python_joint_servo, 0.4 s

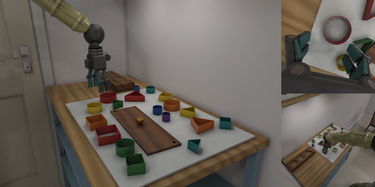R joints 149 -12 -30 111 32 -51 -22, 659 -384 78, 0 0 -100, -36 -93 0, 90. Torso joints 455. Base. Camera -43 -1012 358, 82 48 -32, 50 -87 -2
arm.servo_j([2.608, -0.207, -0.519, 1.936, 0.552, -0.889, -0.375])
arm.gripper.move(0.090)
torso.move(0.455)
base.move(0.000, 0.000, 0.000)

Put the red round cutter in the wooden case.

arm.servo_j([2.545, -0.178, -0.555, 1.858, 0.566, -0.903, -0.299])
